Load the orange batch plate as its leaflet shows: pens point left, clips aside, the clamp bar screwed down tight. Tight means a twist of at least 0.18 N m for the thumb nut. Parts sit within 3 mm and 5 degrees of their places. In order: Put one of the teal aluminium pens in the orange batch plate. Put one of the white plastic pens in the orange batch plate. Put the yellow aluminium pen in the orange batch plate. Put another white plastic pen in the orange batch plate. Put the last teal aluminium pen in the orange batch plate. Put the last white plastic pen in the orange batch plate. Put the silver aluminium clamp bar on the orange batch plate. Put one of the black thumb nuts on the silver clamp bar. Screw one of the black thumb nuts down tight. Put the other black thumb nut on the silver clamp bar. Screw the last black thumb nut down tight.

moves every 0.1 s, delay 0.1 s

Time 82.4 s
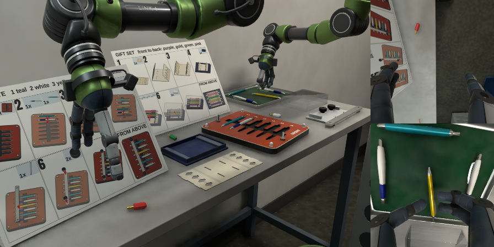C521 R587607636500600499557501582018t500482629i512517631m488517631e646532582 L462570390500600500557500418126t500575645i512426647m488426647e525510450

hold
hold
hold
hold
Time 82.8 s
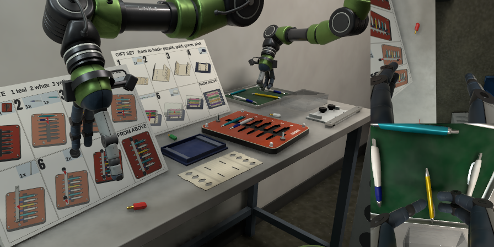C521 R588608636500600500558500582018t500482629i512517631m488517631e646532582 L462570390500600500557500418126t500575645i512426647m488426647e525510450

hold
hold
hold
hold
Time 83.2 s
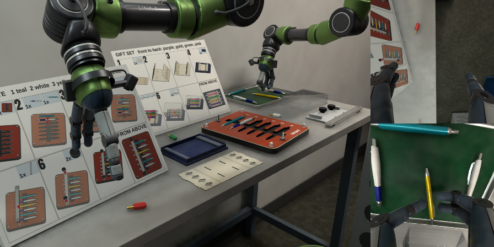C521 R588608636500600500558500582018t500482629i512517631m488517631e646532582 L462570390500600500557500418126t500575645i512426647m488426647e525510450

hold
hold
hold
hold
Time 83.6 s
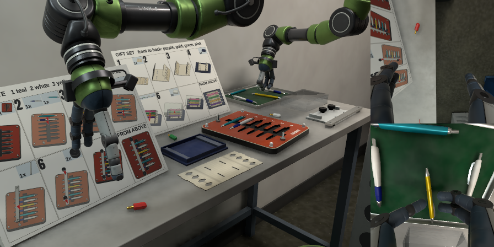C521 R588608636500600500558500582018t500482629i512517631m488517631e646532582 L462570390500600500557500418126t500575645i512426647m488426647e525510450

hold
R500506497500501501500
R499512494
R500516493
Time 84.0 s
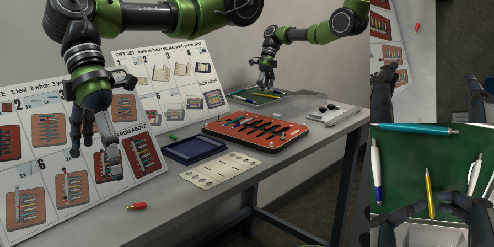C521 R588608636500600500558500582018t500482629i512517631m488517631e646532582 L462570390500600500557500418126t500575645i512426647m488426647e525510450

R500517495501501500500
R501514497
R501512499
R501509500
